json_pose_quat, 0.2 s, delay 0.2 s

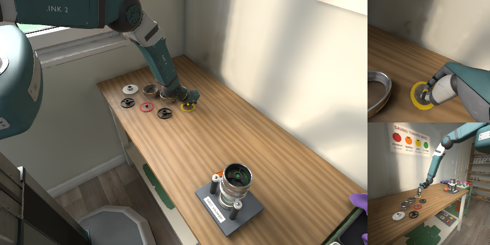R 625 266 19, 1 33 -95, 100 -2 0, 1, tips 15 34 125, 16 56 126, 7 45 64. Camera 259 -436 718, 30 62 -72, 90 -43 0
{"arm": {"position": [0.625, 0.266, 0.019], "rotation": [0.115, -0.703, -0.691, -0.119], "gripper": 0.001, "thumb": [0.015, 0.034, 0.125], "index": [0.016, 0.056, 0.126], "middle": [0.007, 0.045, 0.064]}}

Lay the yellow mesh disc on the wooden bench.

{"arm": {"gripper": 0.017, "thumb": [0.015, 0.022, 0.124], "index": [0.015, 0.070, 0.125], "middle": [0.007, 0.043, 0.067]}}
